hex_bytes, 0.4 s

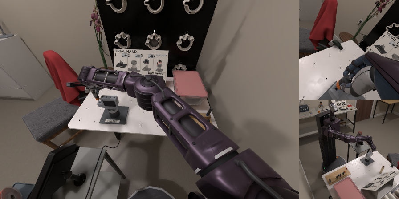R -294 420 447, -17 98 -4, -21 1 98, 13, tips 12 25 105, 20 51 105, 5 51 105, -9 36 47, -18 35 43. Base. Head -14 46. Camera 612, 0 72 70, 100 0 0

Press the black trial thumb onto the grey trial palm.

7F27FF8387F07FC7FAFF97FB7CA8147FF810808803811802800800800800800800800800800800800
